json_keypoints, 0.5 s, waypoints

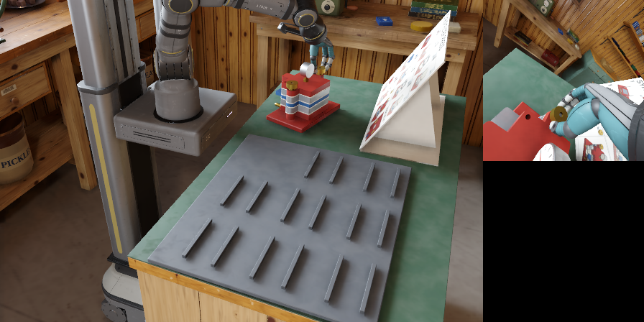R 437 172 123, 0 0 -100, 39 92 0, 26, tips 13 20 104, 18 59 105, 4 59 104. Base. Camera 728 -1112 657, -32 77 -55, 92 38 -1
{"arm": {"points": [437.9, 172.1, 243.1, 428.3, 151.0, 123.1, 446.6, 193.4, 123.0], "thumb": [12.7, 20.0, 103.9], "index": [17.9, 58.5, 104.8], "middle": [3.8, 59.1, 104.4]}, "base": [0.0, 0.0, 0.000]}

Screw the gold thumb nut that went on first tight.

{"arm": {"points": [438.1, 171.9, 243.8, 434.0, 157.9, 123.8, 441.5, 185.7, 123.8], "thumb": [14.7, 37.8, 99.7], "index": [17.2, 47.0, 102.2], "middle": [3.7, 53.2, 103.3]}}
